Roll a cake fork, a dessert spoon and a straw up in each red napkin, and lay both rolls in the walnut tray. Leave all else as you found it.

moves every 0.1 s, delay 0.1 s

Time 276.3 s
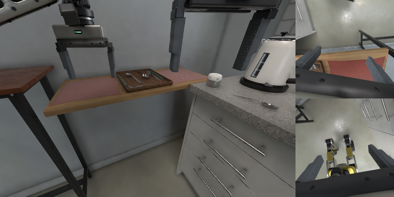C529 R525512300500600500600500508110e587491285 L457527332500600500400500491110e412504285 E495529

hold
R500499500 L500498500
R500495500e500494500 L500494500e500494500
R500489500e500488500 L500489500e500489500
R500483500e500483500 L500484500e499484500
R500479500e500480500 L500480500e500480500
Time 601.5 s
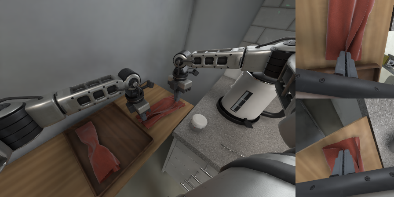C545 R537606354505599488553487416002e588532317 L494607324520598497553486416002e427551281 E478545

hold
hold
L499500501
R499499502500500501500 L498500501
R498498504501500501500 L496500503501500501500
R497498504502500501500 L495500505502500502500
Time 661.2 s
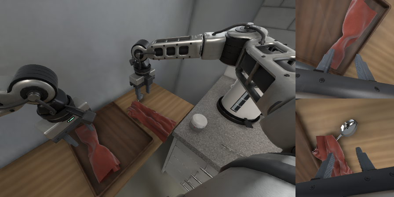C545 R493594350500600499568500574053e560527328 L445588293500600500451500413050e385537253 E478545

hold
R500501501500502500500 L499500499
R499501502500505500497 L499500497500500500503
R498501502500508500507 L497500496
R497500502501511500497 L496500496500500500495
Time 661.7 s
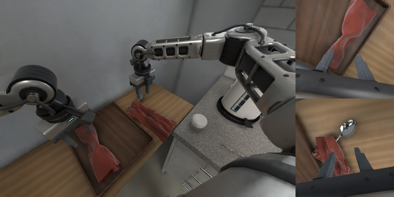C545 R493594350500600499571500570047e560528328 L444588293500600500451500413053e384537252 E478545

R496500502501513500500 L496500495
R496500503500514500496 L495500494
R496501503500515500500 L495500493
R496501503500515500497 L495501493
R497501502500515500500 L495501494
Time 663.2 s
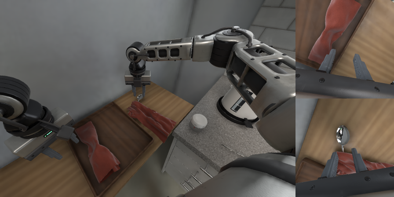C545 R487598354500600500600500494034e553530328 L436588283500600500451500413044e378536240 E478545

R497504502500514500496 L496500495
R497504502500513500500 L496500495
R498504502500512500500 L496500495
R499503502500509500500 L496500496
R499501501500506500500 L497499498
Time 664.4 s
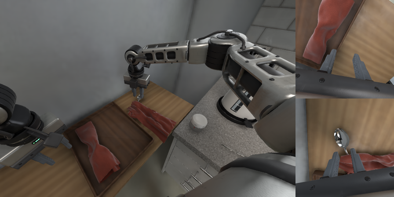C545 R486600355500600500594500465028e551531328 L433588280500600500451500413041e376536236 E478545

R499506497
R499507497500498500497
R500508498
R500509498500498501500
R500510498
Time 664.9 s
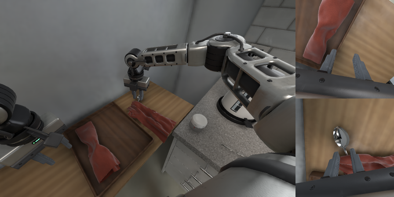C545 R486604354500600500595500468026e551533328 L433588280500600500451500413041e376536236 E478545

R500511500
R500510500
R501508500
R501506500
R500504500
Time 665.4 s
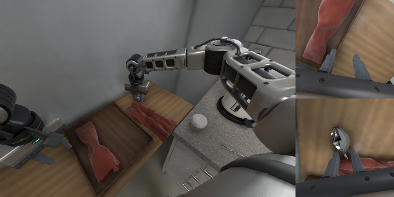C545 R486609353500600500595500469026e551536328 L434588280500600500451500413041e376536236 E478545

R500502500
hold
R500500500500500500494
hold
hold
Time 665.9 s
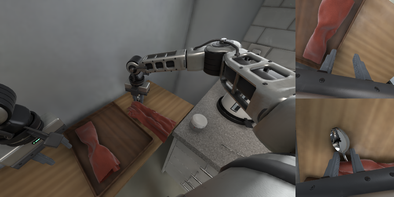C545 R486610353500600500595500469020e551536328 L433588280500600500451500413041e376536236 E478545

R500500500500500500496
hold
hold
R500500500500500500494
hold
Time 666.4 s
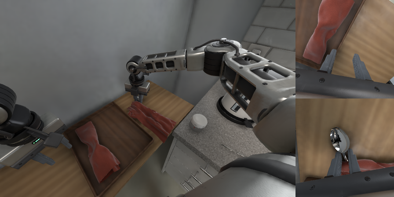C545 R486610353500600500595500469010e551536328 L433588280500600500451500413041e376536236 E478545

hold
hold
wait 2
R500500500500500500503
hold
R500500500500500500495
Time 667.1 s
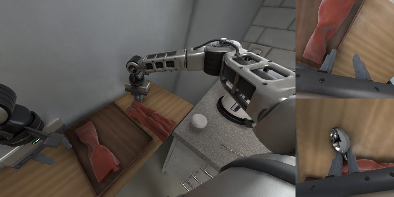C545 R486610353500600500595500469013e551536328 L433588280500600500451500413041e376536236 E478545

hold
hold
R500500500500500500497
hold
R500500500500500500503
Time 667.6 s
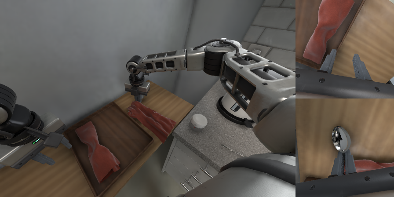C545 R486610353500600500595500469005e551536328 L433588280500600500451500413041e376536236 E478545

R500500500500500500497
R500500500500500500497
hold
hold
R500501500501500500504
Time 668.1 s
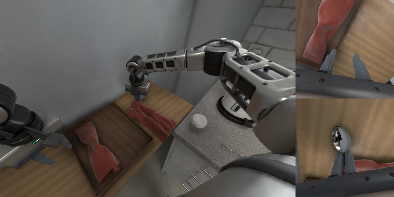C545 R486610353500600500595500469005e551536328 L433588280500600500451500413041e376536236 E478545

hold
hold
hold
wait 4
R500500502500501500500
R501500504499502500500
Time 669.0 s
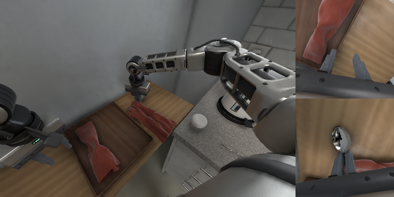C545 R486610353499600501595501469005e551536328 L433588280500600500451500413041e376536236 E478545

R502500507499503500500
R504500509500503499500
R506499510500503499500
R507499511500504500500
R507498513500505500500
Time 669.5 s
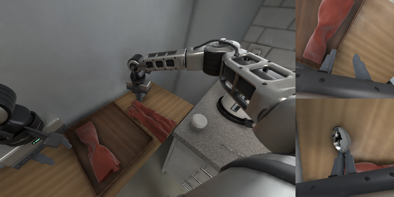C545 R488609358500600500593500463005e551536328 L434588280500600500451500413041e376536236 E478545

R507498513500505500500
R507499513500505500500
R507499513500505500500
R507499512500506500500
R508499512501506500500
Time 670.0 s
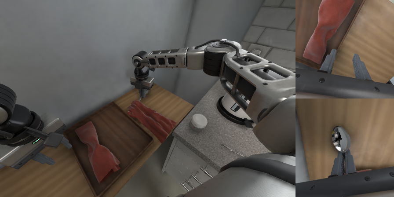C545 R492609365500600499589500454005e551536328 L433588280500600500451500413041e376536236 E478545

R509499511501505500500
R510499510500505500500e502495500
R510499510500505500500e502497500
R509499510500504500500e501499500
R509500510500504500500e501501500
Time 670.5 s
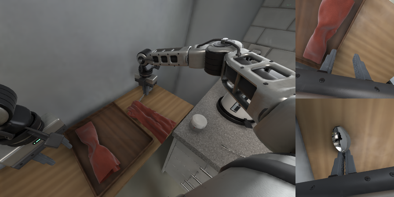C545 R497609371500600500584500446005e552536328 L433588280500600500451500413041e376536236 E478545

R509499510500504500500
R510499509500503500500
R510498509500503500500 L500500500
R509499509500504500500
R507500508
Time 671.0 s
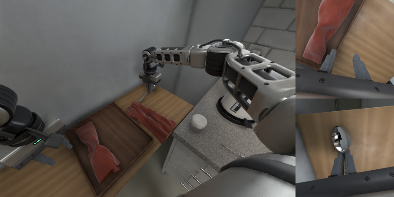C545 R502609376500600500580500440005e553536328 L433588280500600500451500413041e376537236 E478545

R505501506500502500500
R504500504
R502500502500501500500
hold
hold
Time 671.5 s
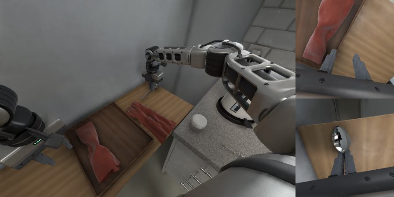C545 R504609378500600499578500438005e553537328 L433588280500600500451500413041e376537236 E478545

R499494497501502499500
R498487495501504499500
R497481491500506500500
R496479487500509500500
R493483483500512500500
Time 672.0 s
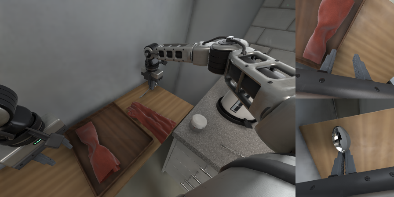C545 R503603375500600500573500432005e556533328 L434588280500600500451500413041e376537236 E478545

R492489481500514500500
R492492479500515500500
R492493478499515500500
R492494477499515500500
R490495477500515500500
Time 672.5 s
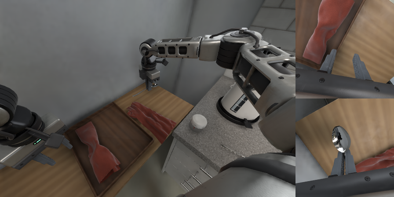C545 R499597364500600500552500415005e560529328 L433588280500600500451500413041e376537236 E478545

R490496477500515500500
R490497476500515500500
R490498475500515500500
R491498475499515500500
R491499475499516500500
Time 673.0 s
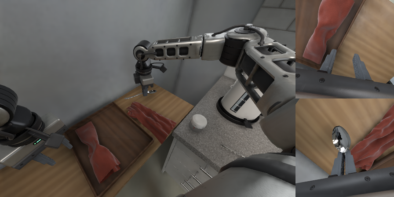C545 R494595351501600501526500404005e560527328 L433588280500600500451500413041e376537236 E478545

R491499476500516500500e497494500
R491500476500515500500
R491500475500515500500
R491501475500515500500
R491501476500515500500
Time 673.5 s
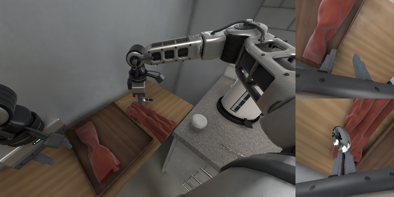C545 R489595337501600500497500400005e558525328 L434588280500600500451500413041e376536236 E478545

R491501476499515500500
R490501475499515500500
R490502475500515500500
R490503475500515500500
R489504474500516500500
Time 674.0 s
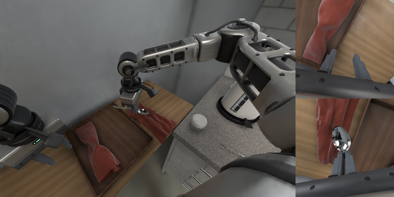C545 R484596324501600500469500405005e553525328 L433588280500600500451500413041e376536236 E478545

R487504473500516500500
R486503472500515500500
R486502472500515501500
R485506469500515501500
R484511468500514500500
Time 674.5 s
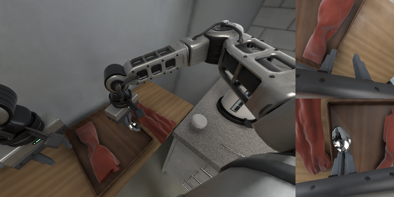C545 R476598309500600500443500418005e543527328 L434588280500600500451500413041e376536236 E478545

R487515473500511500500
R491516481499509500500e482508497
R495515490e488507498
R498512496500502500500e494505499
R500507499
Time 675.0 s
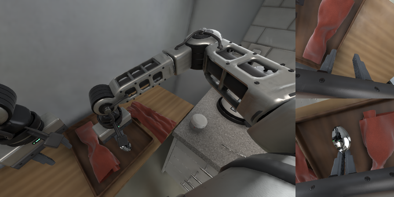C545 R471606298500600499430500428005e534531327 L434588280500600500451500413041e376536236 E478545

R500502500
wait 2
R500500500
R500502501
R500503501
R499503501
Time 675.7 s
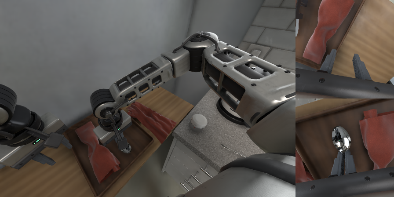C545 R471607298500600500430500429005e534531327 L433588280500600500451500413041e376536236 E478545

hold
R500502500
hold
hold
hold
R500500500500500500514
